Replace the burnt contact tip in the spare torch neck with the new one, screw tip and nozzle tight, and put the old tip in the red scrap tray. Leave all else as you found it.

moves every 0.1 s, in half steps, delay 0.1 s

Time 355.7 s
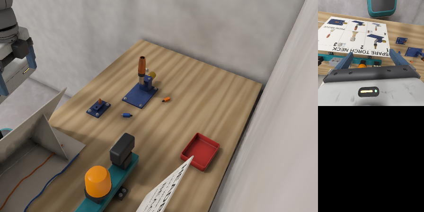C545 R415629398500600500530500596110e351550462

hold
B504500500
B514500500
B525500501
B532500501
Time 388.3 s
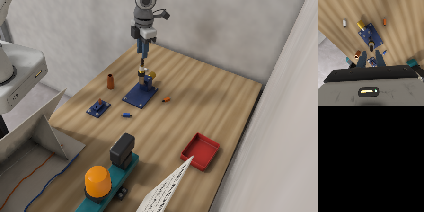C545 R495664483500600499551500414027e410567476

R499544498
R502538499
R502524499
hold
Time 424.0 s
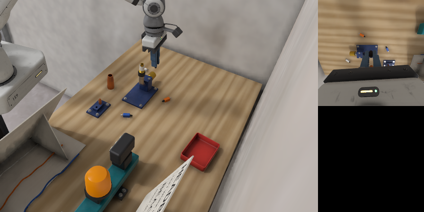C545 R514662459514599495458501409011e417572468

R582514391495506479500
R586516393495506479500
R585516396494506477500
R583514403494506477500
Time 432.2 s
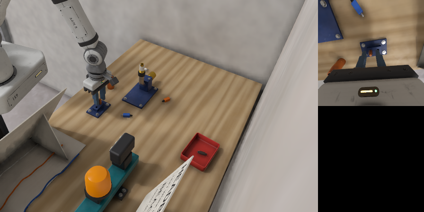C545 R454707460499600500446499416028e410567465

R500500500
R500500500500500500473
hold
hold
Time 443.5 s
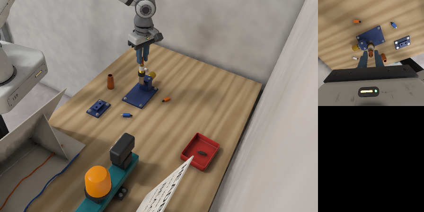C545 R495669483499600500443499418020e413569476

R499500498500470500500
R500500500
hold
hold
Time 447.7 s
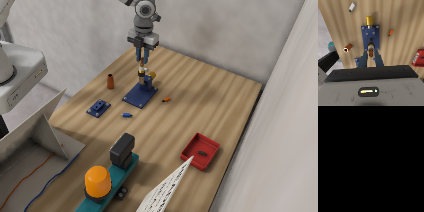C545 R495670483500600500596500473021e413569476

R500498500500370500500
R500498500500370500500
R501498502500372500500
R501500502500372500500
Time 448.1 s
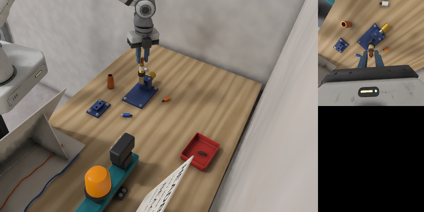C545 R496669483501600500581500558021e413569476

R500500503500370500500
R498500501500370500500
R500500500500372500500
R500500500500372500500
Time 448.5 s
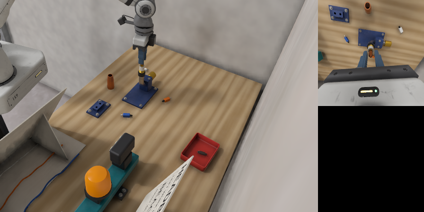C545 R495670483500600501495499600021e413569476

R499500498500370500500
R499500498500370500500
R499500498500372500500
R500500500500372500500
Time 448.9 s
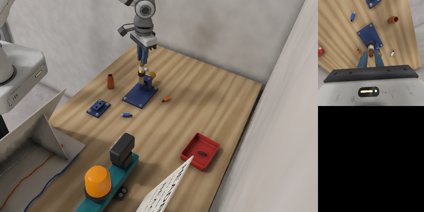C545 R495670483500600501419499558021e413569476

R500500500500370500500
R500500500499370498500
R500500500499372498500
R500500500500372500500
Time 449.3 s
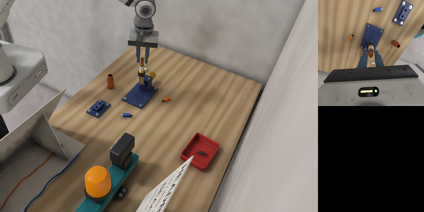C545 R495670483500600500401500484021e413569476

R500498500500370500500
R500500500500370500500
R500500500500380500480
R500500500500420500500
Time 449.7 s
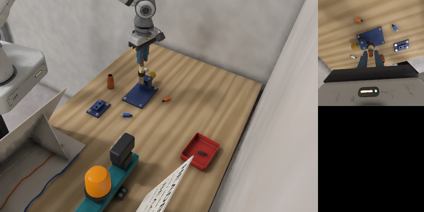C545 R495670483499600500456499410014e413569476

hold
hold
R500500500500508500500
R500500500500550500500
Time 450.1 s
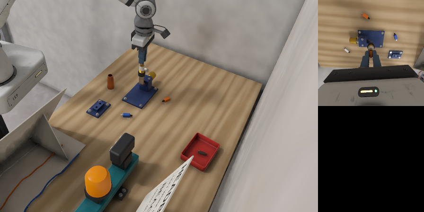C545 R495670482499600500461500408010e413569476

R500500500500596500500
R500502500500624500500
R500502500500628500500
R500500500500628500500
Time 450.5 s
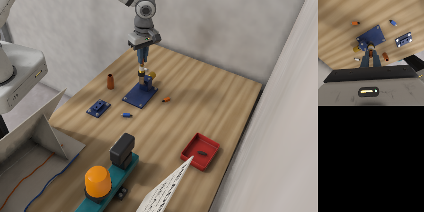C545 R495670483499600500405500469010e413569476

R500500500500628500500
R500500500500630500500
R500500500500630500500
R500500500500630500500
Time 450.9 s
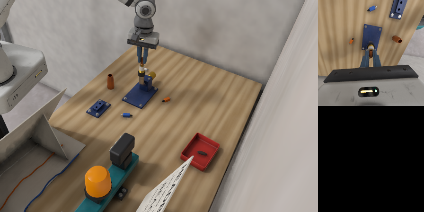C545 R495670483500600501411500545010e413569476

R500500500500628500500
R500500500500628500500
R500500500500630500500
R500500500500630500500
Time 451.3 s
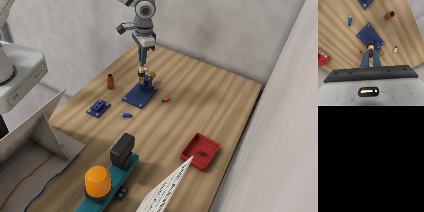C545 R495670483500600501479500598010e413569476

R501500502500630500500
R500500500500628500500
R500500500500628500500
R501500502500628500500
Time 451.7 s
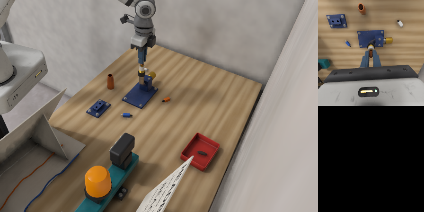C545 R495670483501600500563500578010e413569476

R501500502500630500500
R500500500500630500500
R500500500500630500500
R500500500500628500500
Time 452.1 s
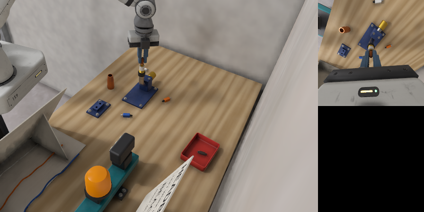C545 R496670483500600500599500488010e413569476

R500500500500628500500
R500500500500630500500
R500498500500622500515
R500498500500580500510
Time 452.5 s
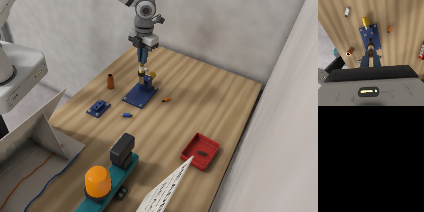C545 R496670483500600499563500423010e413569476

hold
R500498500500506500500
hold
hold
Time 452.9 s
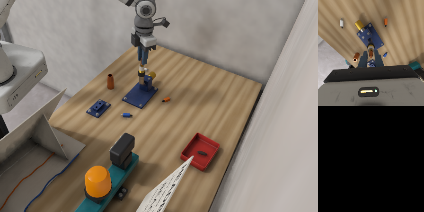C545 R496670483500600499551500414020e413569476

R500500500500450500500
R500500500500400500500
R500500503500372500500
R498502501500372500500
